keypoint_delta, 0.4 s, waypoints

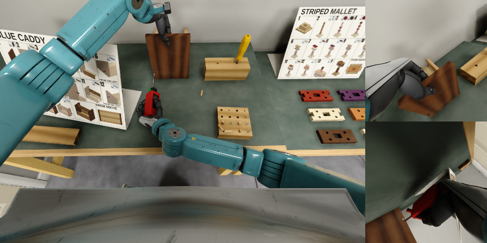R -116 504 351, -1 8 100, -91 42 -4, 34, tips -1 24 122, 23 70 125, 5 76 127. L -56 375 540, 26 97 -4, -11 -1 -99, 10, tips 17 -30 125, 20 -56 124, 4 -55 123. Base. Head 0 62. Camera 1364, 0 88 47, 100 0 0

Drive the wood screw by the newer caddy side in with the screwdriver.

R496499505487510499515498500t509527493i498483495m500486496 L499500501500500511498500491t498452473i499527484m501510495 B500500500
